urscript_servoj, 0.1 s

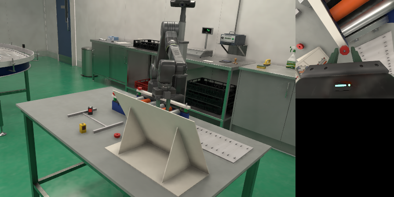R joints -51 50 58 0 72 165, 504 445 117, 0 0 -100, -91 41 0, 40. Torso joints 456. Base. Camera 1420 1218 569, -68 -66 -31, -71 71 6
servoj([-0.8899, 0.8715, 1.0150, -0.0020, 1.2567, 2.8866])
rq_move(162)
set_torso([0.456])
set_base([0.000, 0.000, 0.0000])

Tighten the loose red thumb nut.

servoj([-0.8900, 0.8714, 1.0181, -0.0015, 1.2546, 2.8823])
rq_move(153)
set_base([0.000, 0.000, -0.0001])
